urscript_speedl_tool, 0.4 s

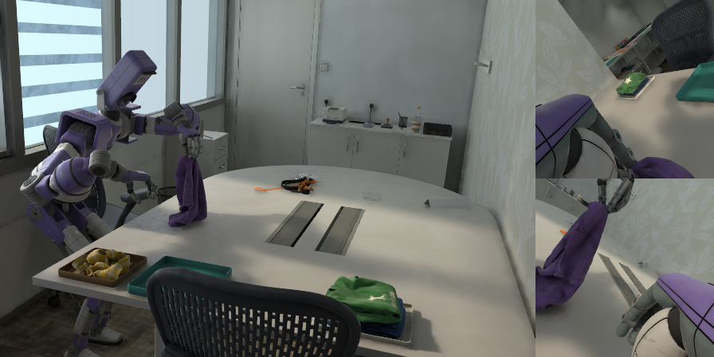R -411 588 1855, 27 94 21, 75 -34 56, 28, tips 15 25 124, 21 68 126, 4 68 125, -12 69 122. L -285 488 2136, 18 96 -20, -64 27 72, 0, tips 16 -36 125, 22 -51 126, 4 -52 125, -12 -47 122. Base. Camera 782, 1 26 97, 100 -6 0

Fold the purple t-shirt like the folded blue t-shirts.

speedl(in_tool([0.000, 0.000, 0.000, 0.00, 0.00, 0.00]), a=5) # right
rq_move(180) # right
set_thumb([0.000, 0.000, 0.000]) # right
set_index([0.000, 0.000, 0.000]) # right
set_middle([0.000, 0.000, 0.000]) # right
set_ring([0.000, 0.000, 0.000]) # right
speedl(in_tool([-0.065, -0.064, 0.147, 0.02, -0.02, -0.05]), a=5) # left
rq_move(255) # left
set_thumb([0.000, 0.000, 0.000]) # left
set_index([0.000, 0.000, 0.000]) # left
set_middle([0.000, 0.000, 0.000]) # left
set_ring([0.000, 0.000, 0.000]) # left
set_base([0.000, 0.000, 0.000])
